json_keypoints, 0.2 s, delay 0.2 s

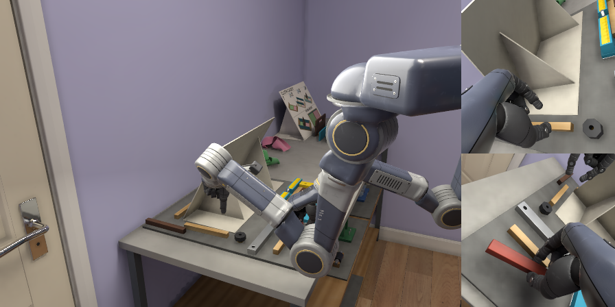R 343 170 54, 1 0 -100, 59 81 1, 2, tips 15 34 124, 17 59 125, 6 44 68, -10 40 60, -21 39 54. L 462 351 121, 16 -6 -99, -93 34 -17, 12, tips 15 -28 125, 15 -66 126, 7 -44 74, -10 -40 66, -21 -39 59. Base. Camera -435 667 596, 88 -34 -32, -37 -93 -4
{"right": {"points": [342.1, 169.4, 173.5, 336.7, 160.5, 53.4, 350.0, 178.7, 53.6], "thumb": [15.0, 33.8, 123.8], "index": [16.7, 58.7, 125.2], "middle": [6.5, 43.9, 67.8], "ring": [-9.5, 40.2, 59.6], "little": [-20.8, 39.0, 54.1]}, "left": {"points": [443.4, 359.0, 239.6, 447.7, 356.8, 118.6, 477.2, 346.0, 124.0], "thumb": [14.9, -27.8, 124.7], "index": [15.0, -65.7, 125.7], "middle": [6.7, -43.6, 74.1], "ring": [-10.3, -39.9, 66.3], "little": [-21.3, -38.7, 59.5]}, "base": [0.0, 0.0, 0.000]}

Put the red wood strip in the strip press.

{"right": {"points": [423.1, 94.4, 195.5, 418.0, 88.2, 75.3, 431.6, 102.8, 75.7], "thumb": [17.2, 55.4, 115.4], "index": [19.3, 37.9, 115.9], "middle": [6.5, 43.9, 63.9], "ring": [-9.6, 40.7, 57.8], "little": [-20.8, 40.1, 51.9]}, "left": {"points": [443.6, 358.7, 239.5, 447.7, 356.6, 118.6, 477.5, 345.7, 124.0], "thumb": [15.0, -27.9, 124.7], "index": [14.7, -66.0, 125.0], "middle": [6.6, -44.3, 74.3], "ring": [-10.3, -40.0, 65.5], "little": [-20.7, -38.8, 58.9]}}
